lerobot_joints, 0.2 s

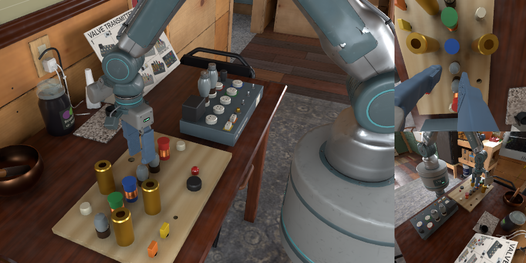R joints -26 37 106 0 36 123, 511 234 124, 0 0 -100, 99 -12 0, 39. Torso joints 184. Camera -32 693 696, 48 -64 -59, -80 -60 0
{"j1.pos": -26.0, "j2.pos": 37.5, "j3.pos": 106.2, "j4.pos": -0.3, "j5.pos": 36.2, "j6.pos": 123.4, "grip.pos": 44, "t1.pos": 183.6}

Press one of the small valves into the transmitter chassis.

{"j1.pos": -26.0, "j2.pos": 37.5, "j3.pos": 106.2, "j4.pos": -0.3, "j5.pos": 36.2, "j6.pos": 123.4, "grip.pos": 44, "t1.pos": 183.6}
